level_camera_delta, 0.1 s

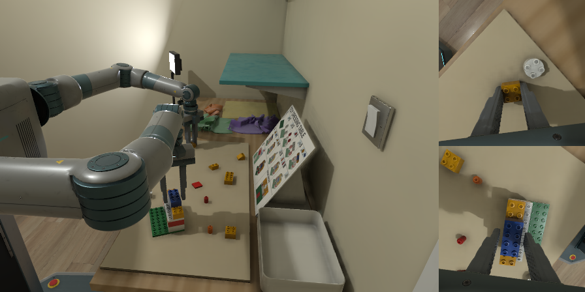R -132 509 686, 0 100 0, -95 0 -31, 44. L -128 579 1206, 0 100 0, 65 0 76, 31. Base. Camera 1384, 1 44 90, 100 -2 0

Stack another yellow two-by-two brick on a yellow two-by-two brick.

R507474498500501500500 L499482476500503500490 B500500500
